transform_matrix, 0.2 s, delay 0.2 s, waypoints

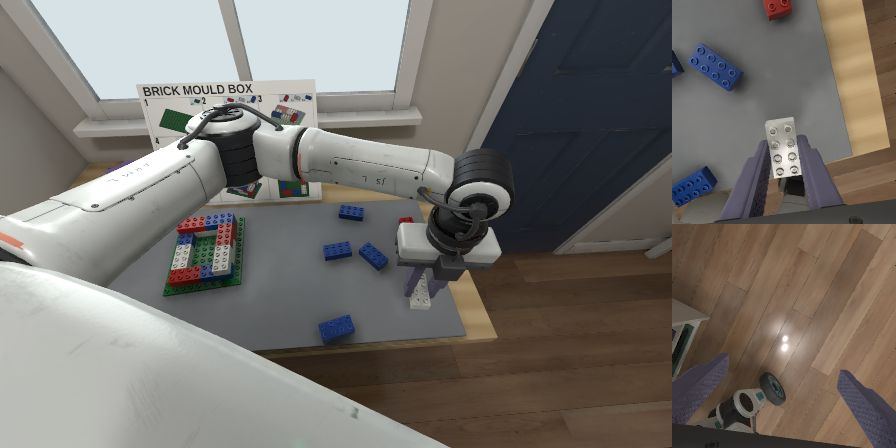R 271 -500 121, 0 0 -100, -71 -71 0, 128. L 391 -38 81, 0 -1 -100, 31 -95 1, 30. Base. Head 22 51. Camera 140 28 529, 58 24 -78, 38 -93 0
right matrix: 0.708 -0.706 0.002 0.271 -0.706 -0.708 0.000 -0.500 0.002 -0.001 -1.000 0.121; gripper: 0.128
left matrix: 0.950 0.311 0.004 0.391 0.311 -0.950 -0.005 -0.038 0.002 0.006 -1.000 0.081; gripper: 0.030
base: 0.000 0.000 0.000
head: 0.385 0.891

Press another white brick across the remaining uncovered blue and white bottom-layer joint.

right matrix: 0.702 -0.712 0.000 0.271 -0.712 -0.702 -0.002 -0.500 0.002 0.001 -1.000 0.121
left matrix: 0.951 0.308 0.001 0.377 0.308 -0.951 0.004 0.063 0.002 -0.003 -1.000 0.100; gripper: 0.000
head: 0.383 0.890
